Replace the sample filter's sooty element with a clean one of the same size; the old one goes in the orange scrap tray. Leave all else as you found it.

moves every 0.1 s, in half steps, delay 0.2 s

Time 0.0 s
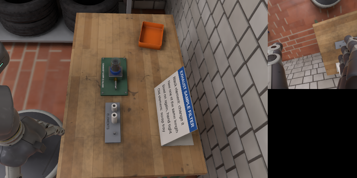C557 R443661299500600501530499595152t500408676i530590678m500590678r470590678e379550361

hold
Ri500503499r500503499
Ri500513494r500513494
Ri500520490r500520490
Ri500527483r500527483
Ri500521485r500521485
Ri500514489r500514489
Ri500507494r500507494
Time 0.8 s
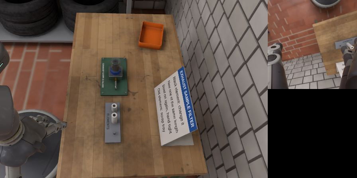C557 R443661299500600501530499595152t500407676i530615665m500590678r470615665e379550361

hold
Rt500501500m500499500
R504502513500512500500t500509500m500491500
R513506532500530500500t500512500m500488500
R521510552500548500500t500511499m500489499
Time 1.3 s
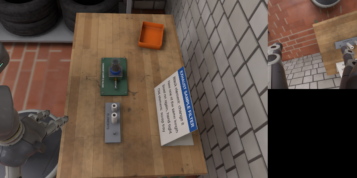C557 R443661299500600501531499595152t500408676i530625657m500589678r470625657e379550361

R527514566500564500500t500509499m500490499
R527516572500570500500t500507500m500489500
R527516575500570500500t500507500m500488500
R526516576500572500500t500507500m500488500
R527516575501572499500t500507500m500488500
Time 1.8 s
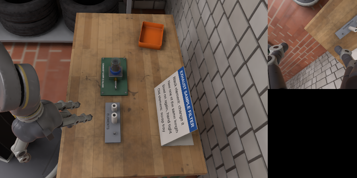C557 R449665315500600501576500565122t500424676i530625657m500570678r470625657e378549365

R527516575501574499500t500508500m500489500
R526518576501574499500t500508499m500495500
R527520578500574500500t500509500m500496500
R527518578500574500500t500509500
R529516576501574499500t500502500m500499500
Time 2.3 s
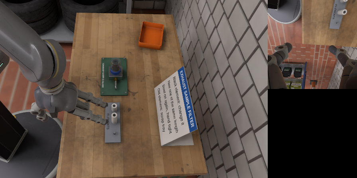C557 R457670337501600500600499500097t500435676i530625657m500555678r470625657e380549371

R529514576501574499500t500507500i500497503m500485499r500497503
R531514576501576499500t500503500i500500501m500499500r500500501
R533518578501578499500t500504500m500503500e524510538
R531520579500580500500t500503500i500501499r500501499
R533520580500582500500
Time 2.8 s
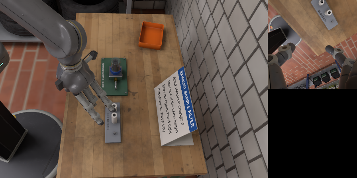C557 R465674358501600500574499433082t500442676i530624657m500548678r470624657e384551377

R533520580500582497500
R533522583500582497500i500502498r500502498
R531522585501582499500
R533520583501582499500
R534518585500580500500
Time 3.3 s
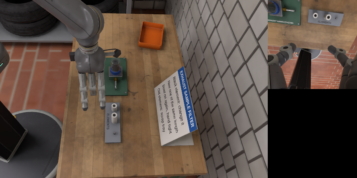C557 R475680381500600499504499400085t500444676i530623659m500553678r470623659e392555390

R533516586500580500500
R533518586501582499500
R533520586500582497500
R533526583499582499500r500503497
R531534582501580499500
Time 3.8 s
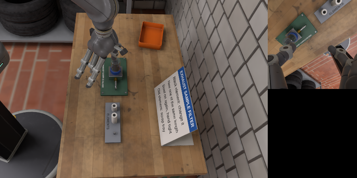C557 R484685404499600499431499427085t500445676i530623659m500553678r470623659e399564407

R529542579501580499500
R524544566501572499500
R519538549500552497500
R511526528501532499500
R504510510501514499500
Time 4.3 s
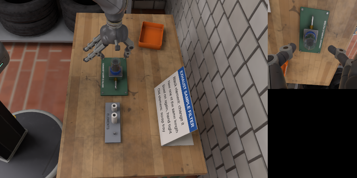C557 R491696425499600499400499492085t500445676i530623659m500553678r470622659e404579427

R501502499
hold
R500500500500500500500
hold
hold
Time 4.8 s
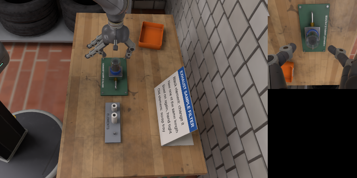C557 R492698427499600500400499502085t500445676i530623659m500553678r470622659e405583430

R499518499t500506500i500502498m500493500r500502498
R500540500t500512500m500488500
R501556501m500488500
R500562500t500512500m500488500r500503497
R499552499t500512500m500488500
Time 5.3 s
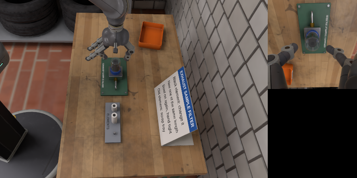C557 R493704428499600499400499503070t500451676i530622660m500545678r470621660e406585431

R499538499t500512500m500488500
R499520499t500513500m500488500
Rt500502499m500497499
Rt500509497i500500499m500484495r500501499
Rt500519493i500497503m500468487r500498502
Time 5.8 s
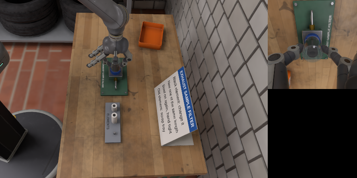C557 R492715428499600499400499503042t500466677i530622660m500532679r470621660e410591433

R501500499500498500500t500527490i500494505m500460482r500494505
R501498499500492500500i500493505r500493505
R500498500500482500500t500528490i500493505m500458482r500492506
R500498500500466500500i500494504r500494504
R501498499500448500500i500493505r500493504
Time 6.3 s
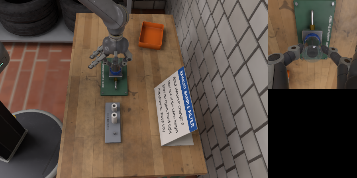C557 R492715428499600499400499499039t500467675i530613666m500530677r470613666e410591433

R501500499501424499500i500493505
R500500497501406499500i500495503r500494504
R500500497500398500500i500501499r500493504
R501500499500396500500
R501500499500398500500m500458481r500498501
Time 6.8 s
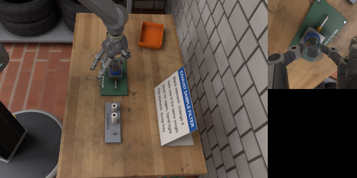C557 R492715428499600499422499437039t500468675i530603673m500530677r470605672e413587427

R503500500501398499500r500498501
R503500500501398499500
R503500500500398500500
R504500501501398501500
R504500501501398501500
